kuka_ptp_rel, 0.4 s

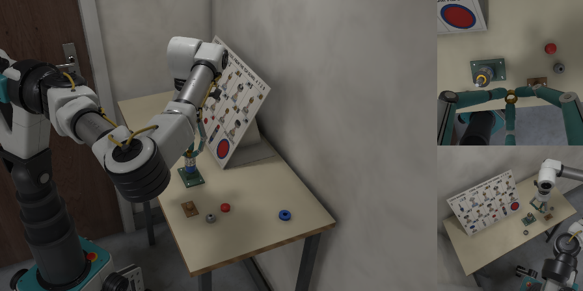R joints 85 117 -66 130 -77 101 -5, 221 -448 146, -2 -2 -100, -95 -32 2, 15, tips 0 -12 198, 12 8 199, -13 8 199. Torso joints 301. Base. Camera -524 -985 875, 68 40 -61, 51 -86 0

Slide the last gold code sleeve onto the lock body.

PTP_REL {A1 -0.83, A2 -5.54, A3 1.47, A4 -0.31, A5 -0.60, A6 1.22, A7 -11.09}
GRIP(0.3)
SET_thumb({thumb_x 0.0, thumb_y -1.4, thumb_z 1.3})
SET_index({index_x -1.1, index_y 0.8, index_z 0.0})
SET_middle({middle_x 1.2, middle_y -0.7, middle_z 0.0})
